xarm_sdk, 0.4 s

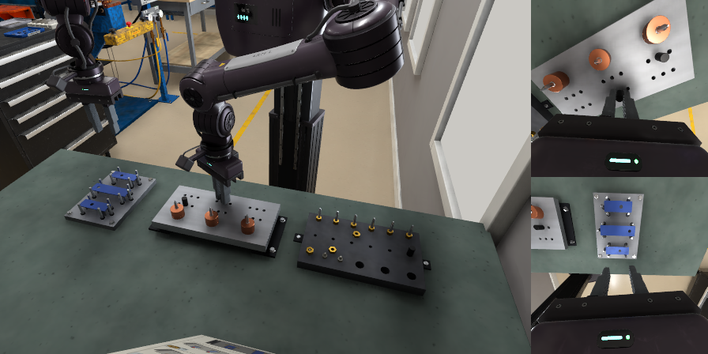R 403 -284 183, 0 0 -100, 34 -94 0, 34. L 365 23 60, 0 0 -100, -29 -96 0, 12. Base. Camera 824 395 571, -69 -38 -61, -49 87 0
right.set_servo_cartesian([402.9, -283.8, 182.9, -179.9, 0.1, 19.9])
right.set_gripper_position(265)
left.set_servo_cartesian([365.1, 23.0, 60.4, 179.9, 0.2, -16.7])
left.set_gripper_position(90)
base.move(0.0, 0.0, 0.0)

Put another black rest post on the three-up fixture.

right.set_servo_cartesian([402.9, -283.9, 182.8, -180.0, 0.1, 19.9])
left.set_servo_cartesian([365.0, 23.0, 54.8, 179.9, 0.1, -16.7])
left.set_gripper_position(0)
base.move(-0.1, 0.1, 0.0)
